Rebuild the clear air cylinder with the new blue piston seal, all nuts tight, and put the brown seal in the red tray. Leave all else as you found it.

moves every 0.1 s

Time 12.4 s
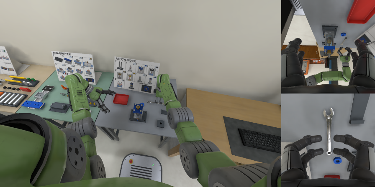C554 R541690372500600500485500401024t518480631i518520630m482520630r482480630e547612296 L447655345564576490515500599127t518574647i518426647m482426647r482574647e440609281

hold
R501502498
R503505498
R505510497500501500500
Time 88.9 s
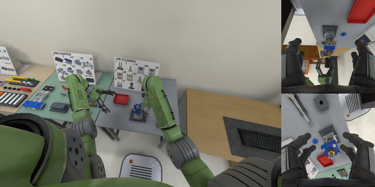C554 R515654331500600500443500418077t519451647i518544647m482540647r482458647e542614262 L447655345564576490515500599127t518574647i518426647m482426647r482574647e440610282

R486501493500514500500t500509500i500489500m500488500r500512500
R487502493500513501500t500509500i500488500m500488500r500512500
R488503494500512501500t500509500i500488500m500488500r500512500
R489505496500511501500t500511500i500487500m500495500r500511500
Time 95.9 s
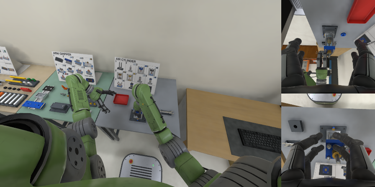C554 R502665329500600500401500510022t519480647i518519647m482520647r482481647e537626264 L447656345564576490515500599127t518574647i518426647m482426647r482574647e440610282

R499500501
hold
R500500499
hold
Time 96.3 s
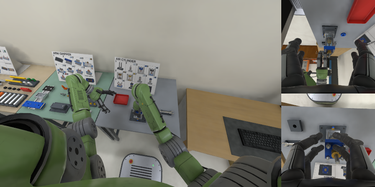C554 R501666329500600500400500510022t519480647i518519647m482520647r482481647e537626264 L447656345564576490515500599127t518574647i518426647m482426647r482574647e440610282

hold
Rt500503500i500497500m500496500r500503500
Rt500505500i500495500m500494500r500505500
Rt500505500i500495500r500505500
Rt500505500i500495500m500494500r500505500
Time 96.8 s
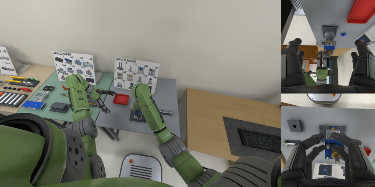C554 R501666329500600500400500510013t519485647i518515647m482515647r482485647e537626264 L447656345564576490515500599127t518574647i518426647m482426647r482574647e440610282

Rt500505500i500495500m500494500r500505500
Rt500505500i500495500m500494500r500505500
Rt500505500i500494500m500499500r500501500
Rt500505500i500494500
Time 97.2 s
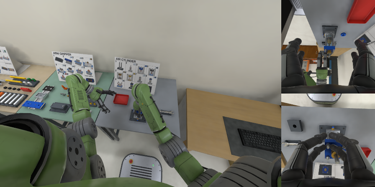C554 R501666329500600500400500510001t519491647i518509647m482512648r482487648e537626265 L447656345564576490515500599127t518574647i518426647m482426647r482574647e440610282

Rt500505500i500494500m500500499
Rt500502498i500496497m500492497r500508497
Rt500504497i500493496m500488496r500512496
Rm500488496
Ri500494497
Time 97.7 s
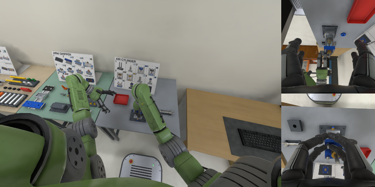C554 R501666329500600500400500510000t519493646i518506646m482511647r482489647e537626265 L447656345564576490515500599127t518574647i518426647m482426647r482574647e440610282

R501500499500498500500r500510496
R502501499500492500500
R504502499500484500500t500504498i500493497m500492497r500508497
R505502499500480500500t500505498i500492496m500490496r500509496
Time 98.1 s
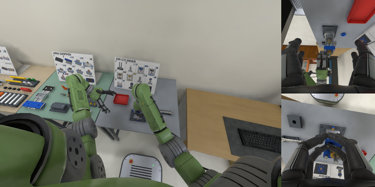C554 R502665330500600500400500495000t519493646i518506646m482508646r482491646e537626265 L447656346564576490515500599127t518574647i518426647m482426647r482574647e440610282

R505502499500479500500t500506497i500491495m500489495r500511495
R505502500500479500500t500507497i500490495m500487495r500512495
R505502500500479500500i500489495m500487494
R504502500500480500500t500507497
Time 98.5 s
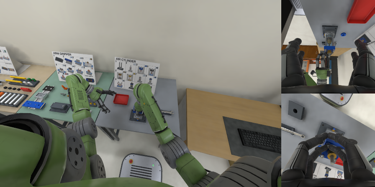C554 R503665330499600501406499466000t519494645i518505645m482508646r482491646e538625264 L447656346564576490515500599127t518574647i518426647m482426647r482574647e440610282

R504502501499480499500
R504502501499479499500
R504502501500480499500
R503502500500487500500
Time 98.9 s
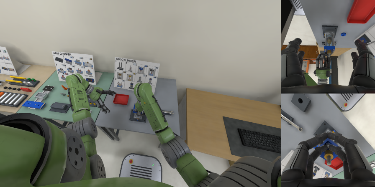C554 R504665331500600500417500444000t519494646i518505645m482508646r482491646e538623264 L447656346564576490515500599127t518574647i518426647m482426647r482574647e440610282

hold
hold
R503502500500492500500
R504502501500484499500
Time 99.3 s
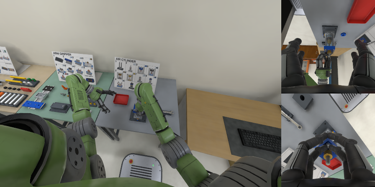C554 R505665331499600500424499435000t519494646i518505645m482508646r482491646e538623264 L447656346564576490515500599127t518574647i518426647m482426647r482574647e440610282

R504502501500480499500
R504502502500479499500
R504502502500479500500
R504502502500479500500
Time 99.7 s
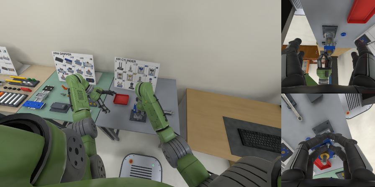C554 R506665332499600500446500416000t519494646i518505645m482508646r482491646e539622264 L447656346564576490515500599127t518574647i518426647m482426647r482574647e440610282

R503502502500480500500
R503502502500480499500
R503502502500479499500
R503502502501480499500
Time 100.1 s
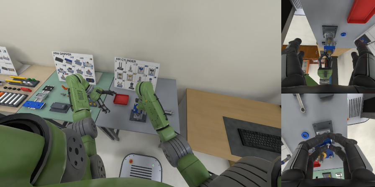C554 R506665333499600500473500404000t519494646i518505645m482509646r482492646e539620265 L447656346564576490515500599127t518574647i518426647m482426647r482574647e440610282

R502502501501487500500
hold
R502502500
hold
Ri500490495
R502502500500500499500t500502498i500495497m500492496r500507496
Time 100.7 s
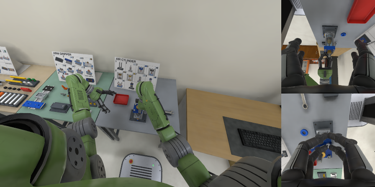C554 R506665333499600500480500402000t519494646i518505645m482508646r482492646e539620265 L447656346564576490515500599127t518574647i518426647m482426647r482574647e440610282

Rt500494500i500505500m500502499r500497499
Rt500489501i500512501m500509500r500491500
Rt500489501i500513501m500510501r500489501
Rt500493501i500509501m500511502
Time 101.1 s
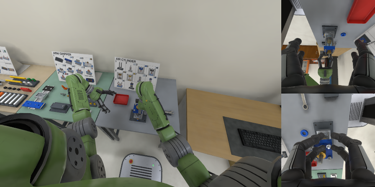C554 R507666333500600500480500402017t519483646i518516646m482516646r482483646e539620264 L447656345564576490515500599127t518574647i518426647m482426647r482574647e440610282

Rr500496501
Rm500502500
Rm500499500
hold
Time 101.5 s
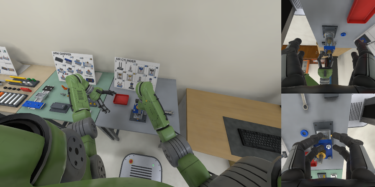C554 R506666333500600500480500402020t519482647i518518646m482520646r482481647e539620264 L447655345564576490515500599127t518574647i518426647m482426647r482574647e440610282

hold
R500500496500516500500
R499500494500533500500
R498499493500541500500
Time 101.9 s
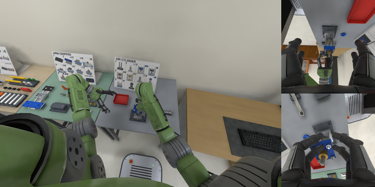C554 R506666332500600500452500412020t519481647i518518646m482519646r482481647e538621264 L447656345564576490515500599127t518574647i518426647m482426647r482574647e440610282

R497499493500541501500
R497500494500541500500
R496500495499541500500
R495499496499540500500
